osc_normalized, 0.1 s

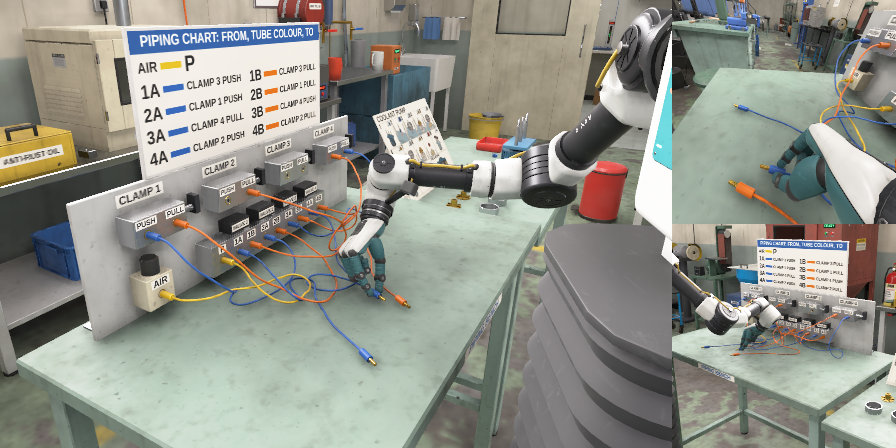R 380 -354 25, -31 37 -88, 78 63 -1, 1, tips 15 34 124, 16 56 126, 7 44 65, -11 42 58, -22 41 53. Base. Camera 353 537 528, 10 -92 -38, -99 -11 1

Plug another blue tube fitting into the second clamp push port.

[-0.031, 0.006, 0.012, 0.000, 0.001, 0.028, 1.00, 0.000, 0.000, 0.000, 0.000, 0.000, 0.000, 0.000, 0.000, 0.000, 0.000, 0.000, 0.000, 0.000, 0.000, 0.000, 0.000, 0.000, 0.000]
